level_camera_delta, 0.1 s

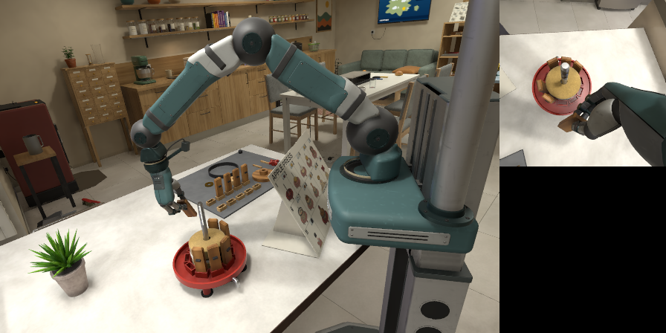R -247 452 762, 21 79 58, -14 61 -78, 8, tips 15 35 124, 24 57 126, 7 59 126. Base. Camera 656, -4 42 91, 100 9 0

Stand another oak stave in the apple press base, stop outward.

R492489437502526508492t501508498i499494498m500496498 B500500500
